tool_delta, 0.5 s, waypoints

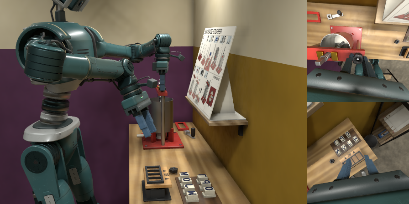R -15 300 1024, 40 91 -13, -32 0 -95, 40. L 39 241 1514, -1 100 1, -10 1 -99, 28. Base. Camera 1326, 0 20 98, 100 1 0

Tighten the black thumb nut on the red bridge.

L500500500501500562497 B500500500
